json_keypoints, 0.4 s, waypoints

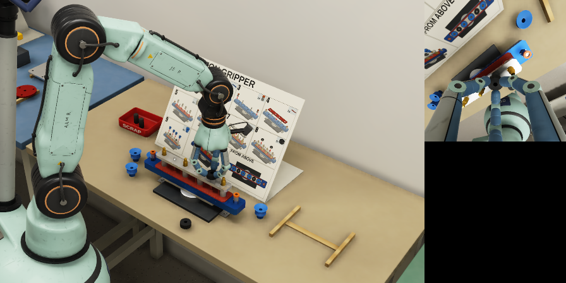R 336 -96 977, 0 1 -100, -79 -61 0, 21, tips 0 -19 146, 15 8 145, -16 10 146. Base. Camera -428 -1112 1966, 49 65 -58, 81 -59 2
{"arm": {"points": [335.9, -97.2, 1096.7, 351.7, -83.8, 976.8, 319.4, -108.7, 976.7], "thumb": [0.0, -18.6, 146.3], "index": [15.2, 8.4, 145.0], "middle": [-16.1, 10.5, 146.2]}, "base": [0.0, 0.0, 0.000]}

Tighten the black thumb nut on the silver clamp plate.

{"arm": {"points": [337.3, -96.5, 1092.4, 349.9, -97.6, 972.4, 323.8, -94.8, 972.5], "thumb": [0.0, -14.0, 144.5], "index": [12.8, 4.3, 143.9], "middle": [-8.4, 7.0, 143.2]}, "base": [0.1, -0.1, 0.000]}
